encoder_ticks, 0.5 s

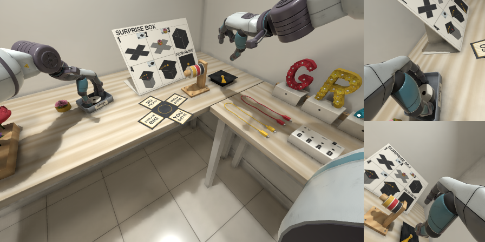R joints 52 134 -35 131 10 -30 109, 618 -579 232, 46 -30 -84, 86 -8 50, 40, tips 21 17 153, 21 99 155, 9 54 93. L joints 130 17 -100 69 -90 46 -170, 933 -106 38, 0 0 -100, -71 70 0, 60, tips 21 -18 153, 30 -98 155, 6 -98 154. Torso joints 280. Camera 242 -52 434, 57 -46 -69, -63 -78 0
2640,3574,1651,3539,2163,1712,3289,40,21,17,153,21,99,155,9,54,93,3523,2238,913,2836,1028,2573,112,60,21,-18,153,30,-98,155,6,-98,154,280

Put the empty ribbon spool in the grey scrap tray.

2640,3574,1652,3539,2163,1711,3289,40,21,17,153,21,99,155,9,55,92,3540,2239,926,2836,1041,2596,106,60,21,-18,153,30,-98,154,6,-98,154,280
